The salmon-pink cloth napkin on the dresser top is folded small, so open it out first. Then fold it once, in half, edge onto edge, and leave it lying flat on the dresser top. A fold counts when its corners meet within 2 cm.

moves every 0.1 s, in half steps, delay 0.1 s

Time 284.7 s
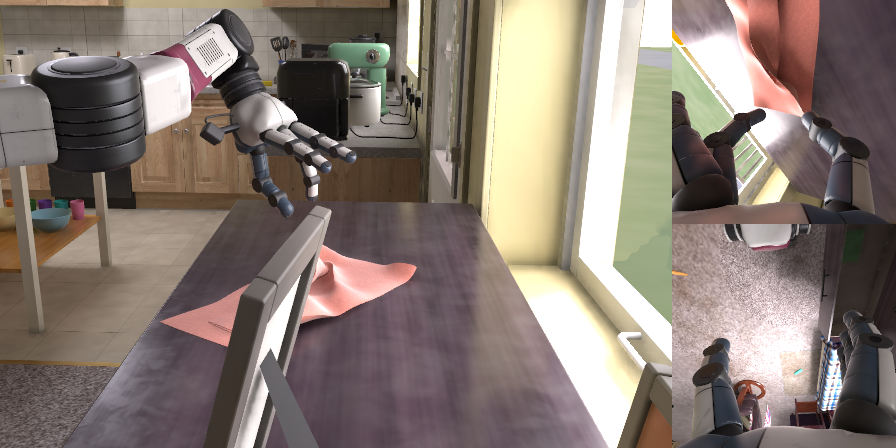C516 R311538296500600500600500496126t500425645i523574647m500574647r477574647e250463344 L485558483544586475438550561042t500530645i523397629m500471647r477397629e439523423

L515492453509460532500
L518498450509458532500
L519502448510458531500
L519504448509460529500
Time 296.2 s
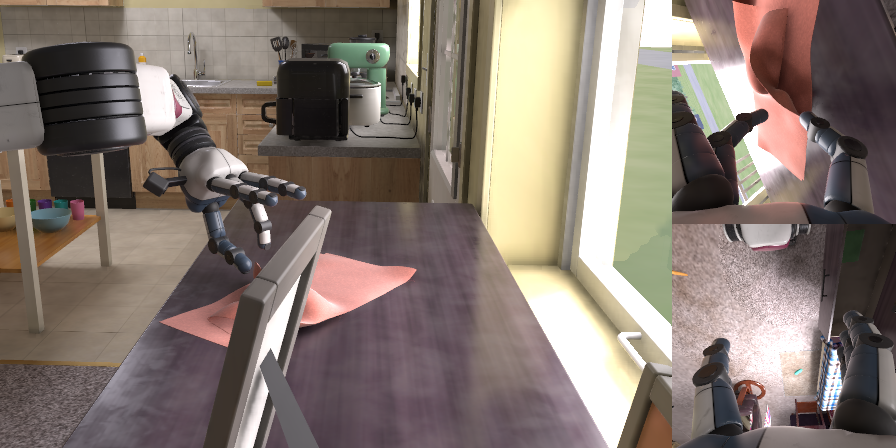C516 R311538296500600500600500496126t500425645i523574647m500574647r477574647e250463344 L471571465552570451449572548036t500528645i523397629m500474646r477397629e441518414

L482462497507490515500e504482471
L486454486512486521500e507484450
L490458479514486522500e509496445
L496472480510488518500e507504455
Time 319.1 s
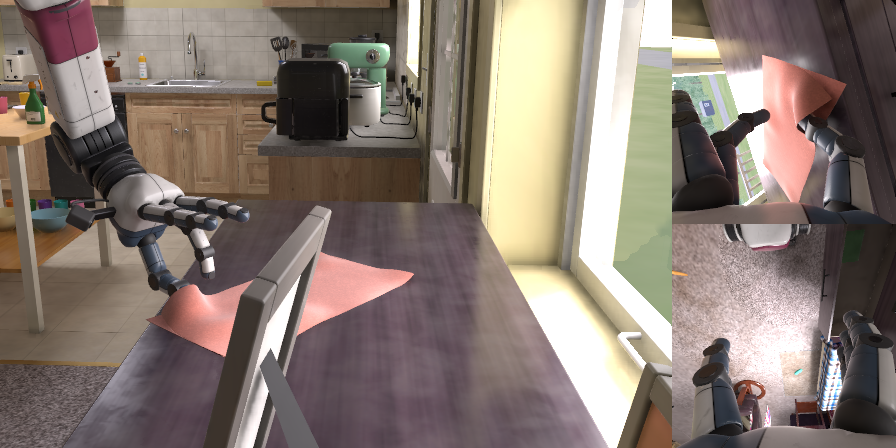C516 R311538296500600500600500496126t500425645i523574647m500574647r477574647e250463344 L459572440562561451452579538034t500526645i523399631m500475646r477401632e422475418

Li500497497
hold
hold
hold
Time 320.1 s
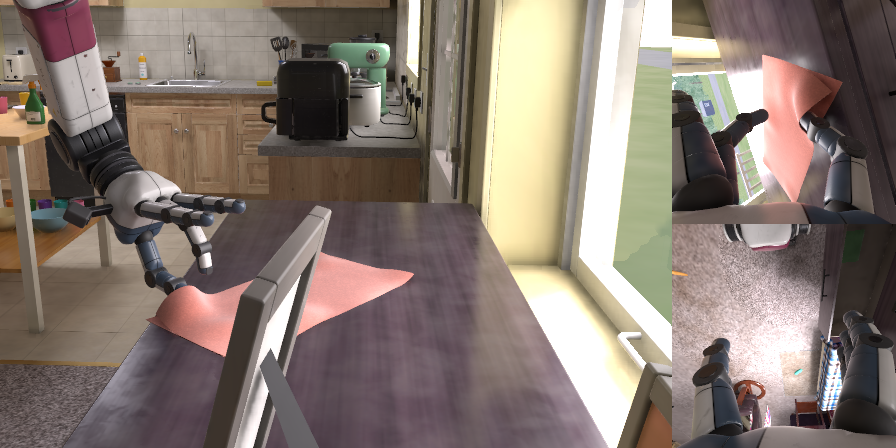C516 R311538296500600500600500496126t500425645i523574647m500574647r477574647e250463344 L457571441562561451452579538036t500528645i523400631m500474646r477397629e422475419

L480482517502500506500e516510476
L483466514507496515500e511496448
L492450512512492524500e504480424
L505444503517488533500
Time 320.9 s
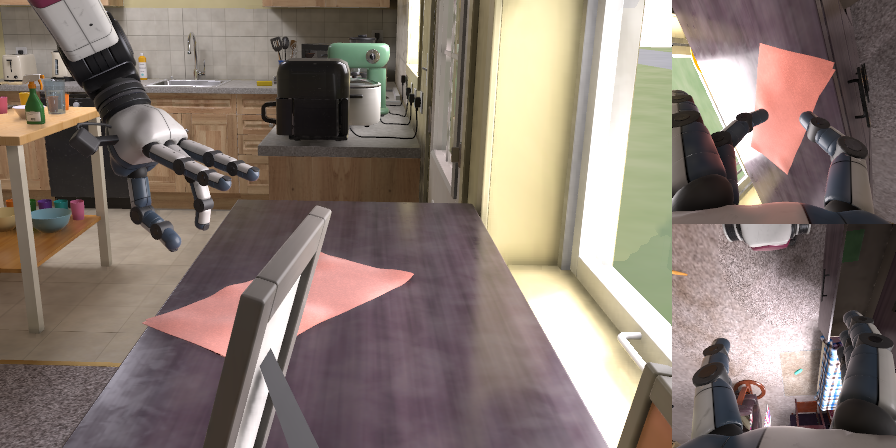C516 R311538296500600500600500496126t500425645i523574647m500574647r477574647e250463344 L457557444544584469426554541036t500528645i523400631m500474646r477397629e424473391

L558496469514478532500
L557500468514478532500
L555502472513480531500
L549502474511482525500
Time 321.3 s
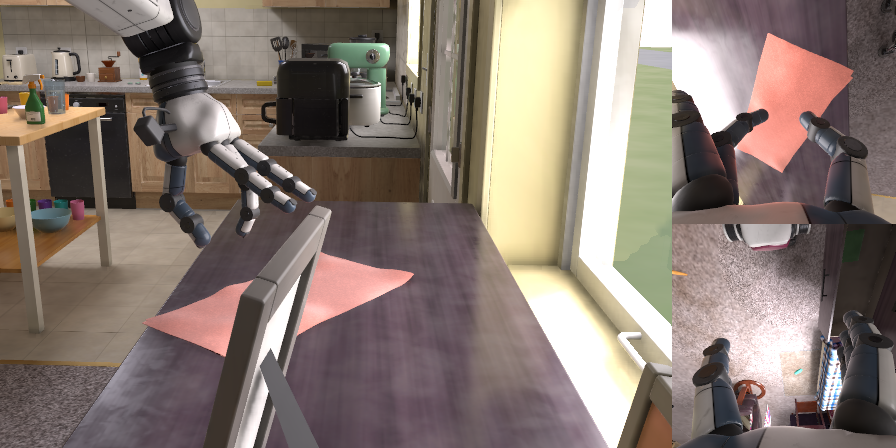C516 R311538296500600500600500496126t500425645i523574647m500574647r477574647e250463344 L468556438525596485410528532036t500528645i523400631m500474646r477397629e426479375

L540500479508484519500
L530500485507488515500
L522500489505492512500
L512500492502496506500
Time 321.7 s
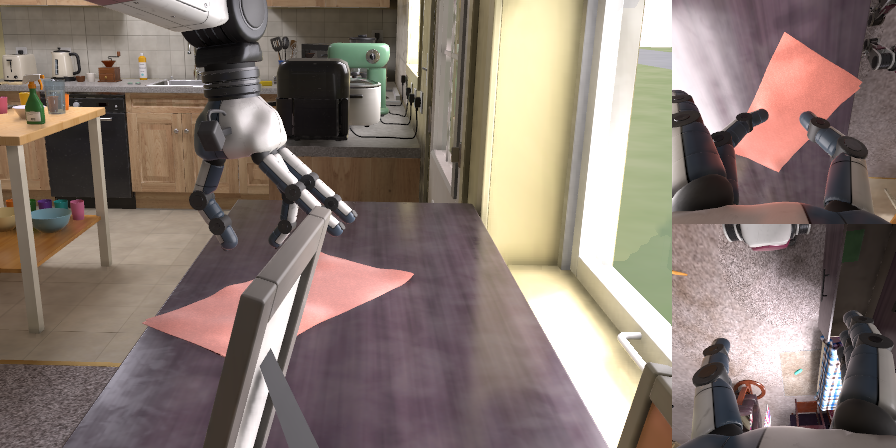C516 R311538296500600500600500496126t500425645i523574647m500574647r477574647e250463344 L476557434510599494403511523036t500528645i523400631m500474646r477397629e429485371

hold
L500500500
hold
L502502499t500496500i500498498m500503500
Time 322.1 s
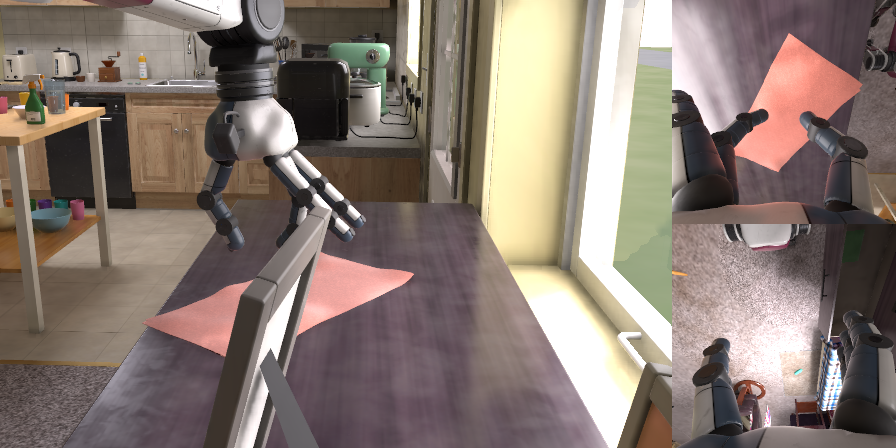C516 R311538296500600500600500496126t500425645i523574647m500574647r477574647e250463344 L478557433507600496403508521036t500528645i523400631m500474646r477397629e429486371

L503508495501502502500t500495500m500504500
L507516486501504504500t500495500m500504500
L510526481502504506500t500495500i500497497m500504500
L513534478504506505500t500495500m500504500e505518488
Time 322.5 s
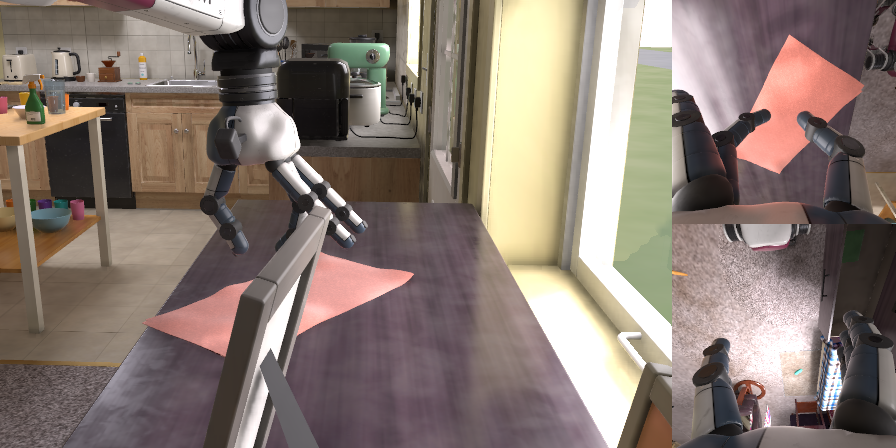C516 R311538296500600500600500496126t500425645i523574647m500574647r477574647e250463344 L479558432506600496403507523029t500524645i523401632m500477646r477397629e430487370

L512536477504506505500t500495500m500504500e507520486
L512536477504506505500t500495500m500504500
L510538481504504505500t500495500m500504500
L507538484501504504500t500495500m500504500
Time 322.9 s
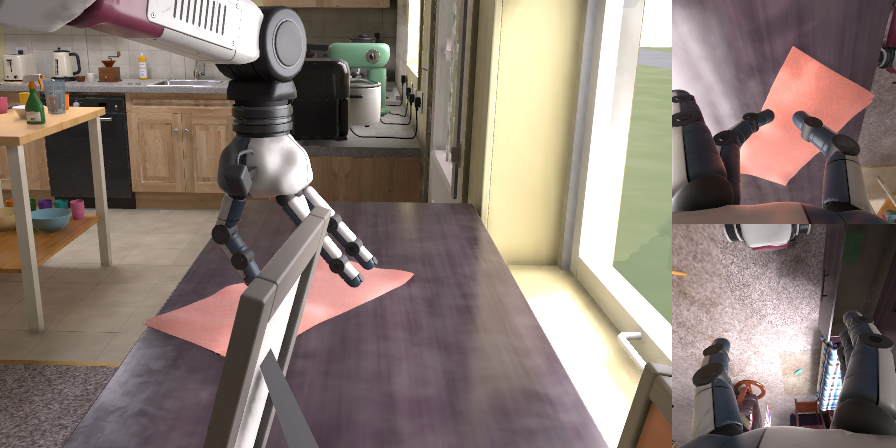C516 R311538296500600500600500496126t500425645i523574647m500574647r477574647e250463344 L481566427502600499404502527019t500519645i523401632m500482646r477397629e431490368

L504536489t500495500m500504500
L499530496t500495500m500504500
L497524500t500495500m500504500e503510497
L499518498t500495500m500504500
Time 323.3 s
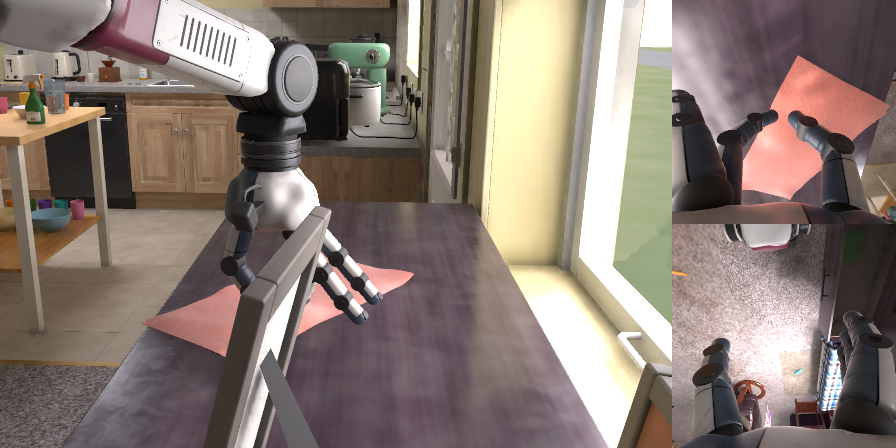C516 R311538296500600500600500496126t500425645i523574647m500574647r477574647e250463344 L482573425500600499404500528009t500513645i523401632m500486646r477397629e432492368

Lt500495500m500504500
Lt500495500m500504500
Lm500504500
Lm500504500
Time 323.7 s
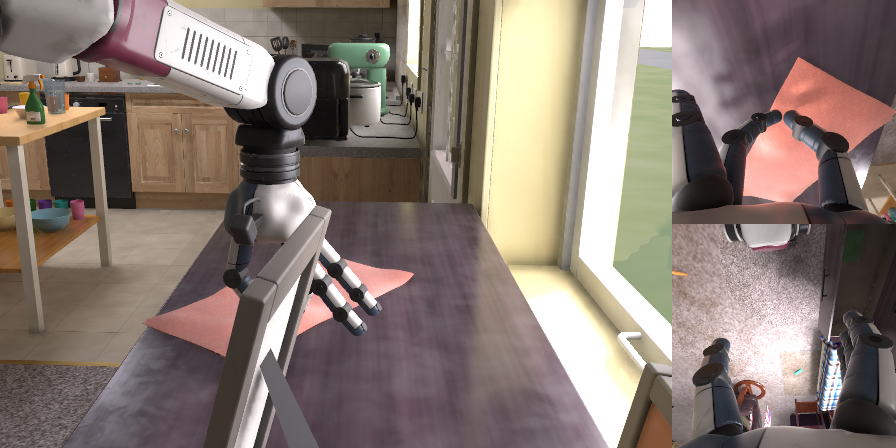C516 R311538296500600500600500496126t500425645i523574647m500574647r477574647e250463344 L482576425500600499404500528000t500508645i523401632m500491646r477397629e432493368

Lm500501500
L500504500t500495498i500498498m500508497r500501501
L500508500i500500499m500506497r500504503
L500510500t500496498i500501501r500505504
L500510500i500501500m500505498r500504504
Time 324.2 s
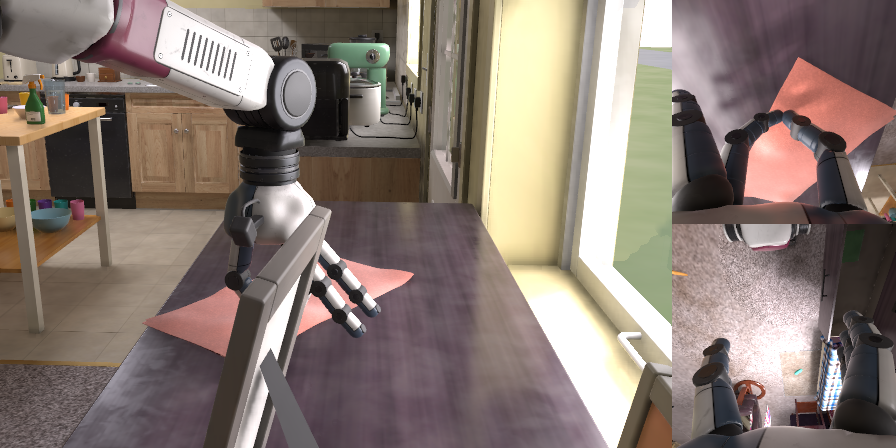C516 R311538296500600500600500496126t500425645i523574647m500574647r477574647e250463344 L482576425500600499404500528000t500506645i523402633m500493647r477399630e432494368

L500510500i500500499r500506505
L500510500i500500499r500506504
L500510500i500504503r500503503
L500508500i500503503m500505498r500502501
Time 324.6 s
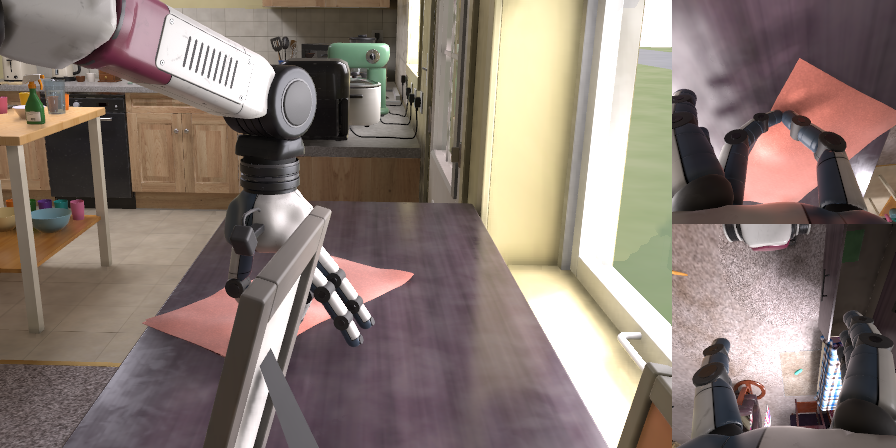C516 R311538296500600500600500496126t500425645i523574647m500574647r477574647e250463344 L482578425500600499404500528000t500506645i523404634m500492647r477405636e433494368

L500500500t500492496i500503503m500512494r500502501
Lt500487494i500506504m500520490r500503502
Lt500485492i500505503m500522488r500507504
Lt500486493i500505503r500507504
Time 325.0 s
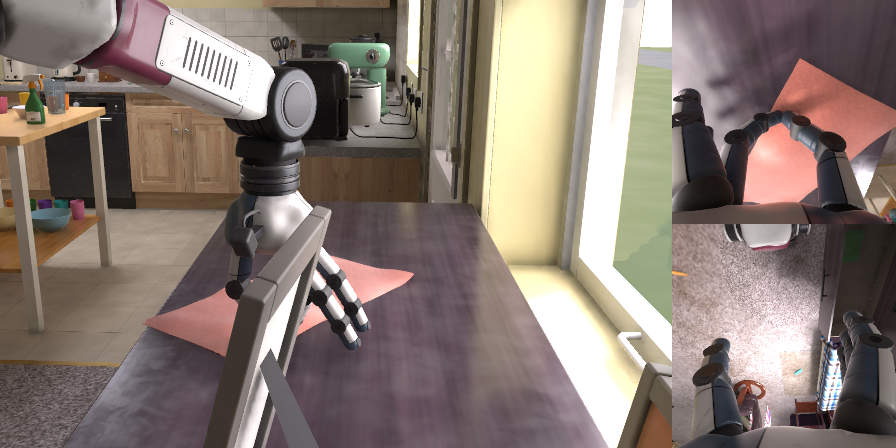C516 R311538296500600500600500496126t500425645i523574647m500574647r477574647e250463344 L482579425500600499404500528000t500505644i523408638m500493646r477408638e432494368

Li500506504r500507504
Li500507504r500507504
Li500505503r500507503
L498502501r500506503
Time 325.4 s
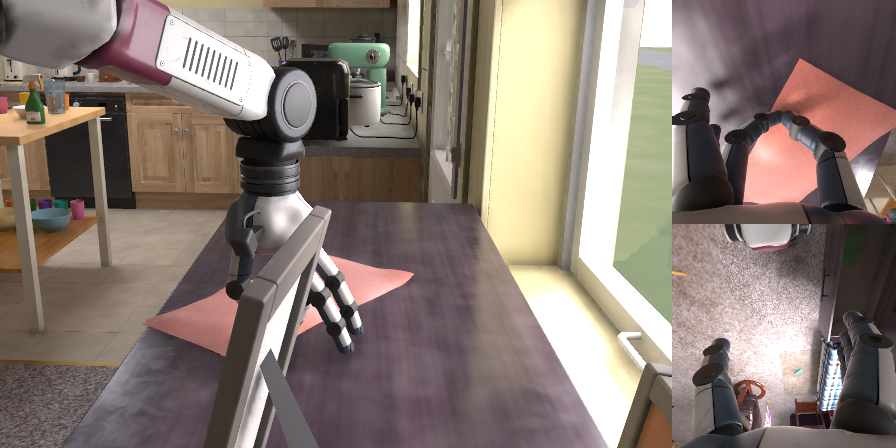C516 R311538296500600500600500496126t500425645i523574647m500574647r477574647e250463344 L482579425500600499404500528000t500505644i523415642m500493646r477416642e433494368

L500502500i500502501
L503504500
L506504498
L507504496i500501500m500521489
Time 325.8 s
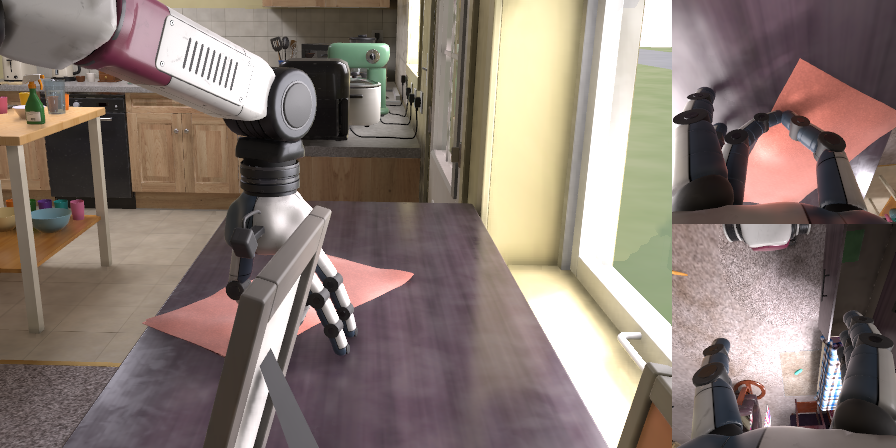C516 R311538296500600500600500496126t500425645i523574647m500574647r477574647e250463344 L482579425500600499404500528000t500505644i523418644m500493646r477422645e433494369

L512504495i500501500
L512504495i500502501
L513504494i500503501
L515504493
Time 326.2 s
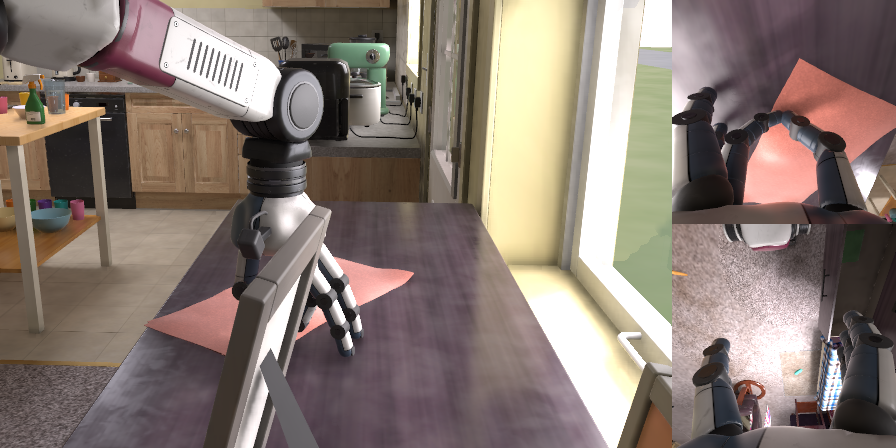C516 R311538296500600500600500496126t500425645i523574647m500574647r477574647e250463344 L484579424500600499404500528000t500505644i523420644m500493646r477422645e433494369

L515504493
L515504493
L513504494
L513504494
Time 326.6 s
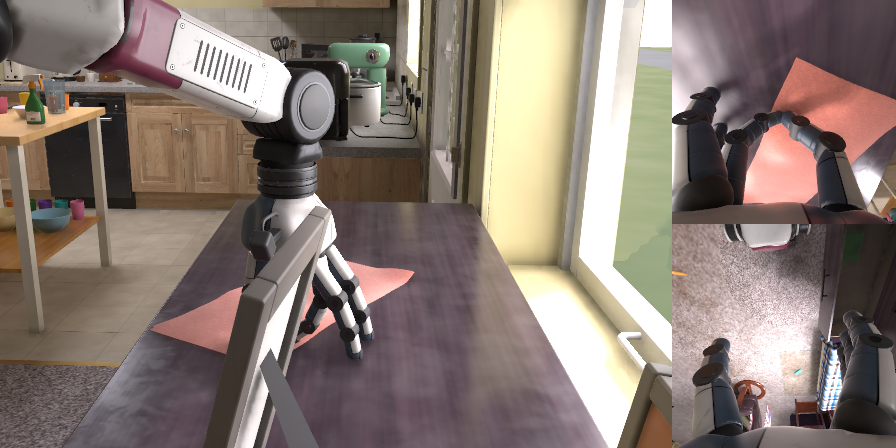C516 R311538296500600500600500496126t500425645i523574647m500574647r477574647e250463344 L487579423500600499404500528000t500505644i523423645m500493646r477422645e433495370

L513504494
L509504495
L507504496500500500500
hold
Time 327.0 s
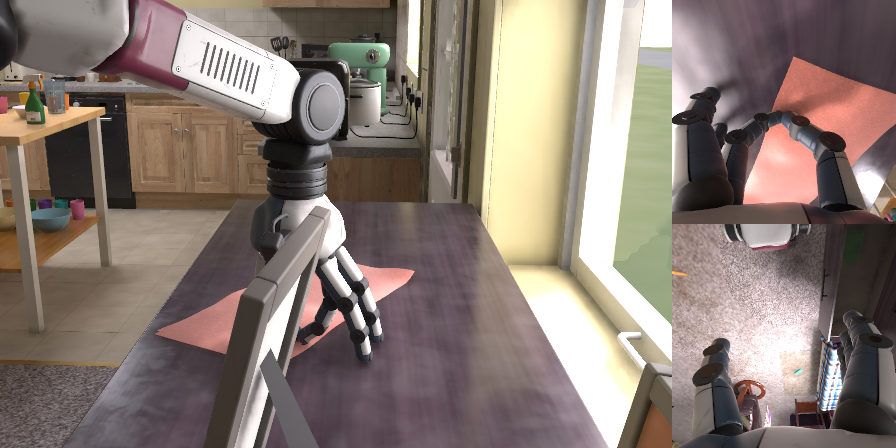C516 R311538296500600500600500496126t500425645i523574647m500574647r477574647e250463344 L489579422500600499404500528000t500505644i523423645m500493646r477422645e434496370

hold
hold
L500494500
L500486500
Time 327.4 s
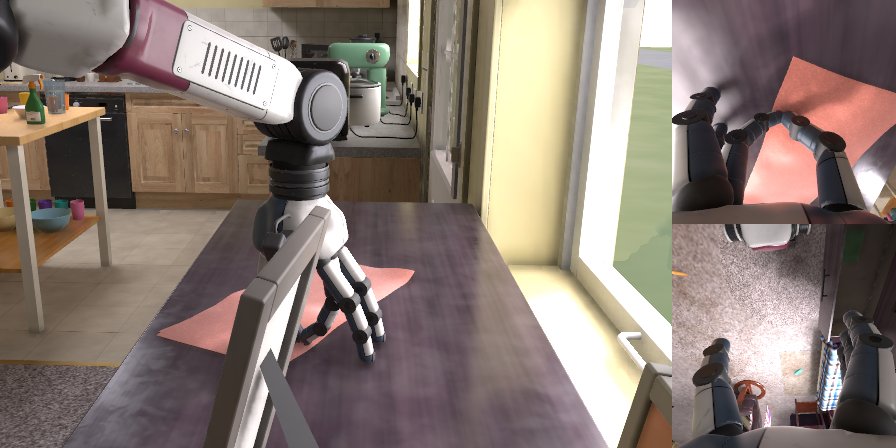C516 R311538296500600500600500496126t500425645i523574647m500574647r477574647e250463344 L489579422500600500404500528000t500505644i523423645m500493646r477422645e434496370

L501472502
L499462508502496499500
L499460533503484497500e501496507
L501464557502472496500e510508521
